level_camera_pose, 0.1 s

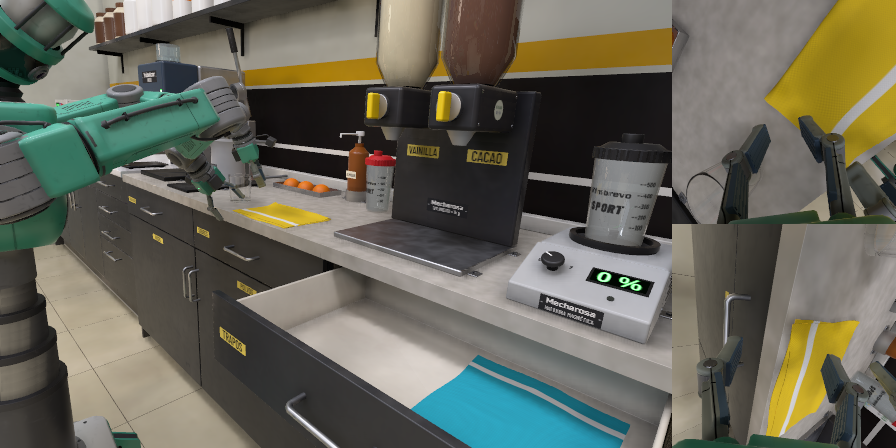R -310 264 1191, 45 78 43, 56 -62 55, 81. L -232 196 1284, 32 90 29, 15 25 -96, 34. Base. Camera 1188, 1 25 97, 100 -4 0
R423566548545578543556438555081 L442549571532590529515525404034 B500500500

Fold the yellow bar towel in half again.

R421567552544579544556438555081 L447552574532592523526515405034
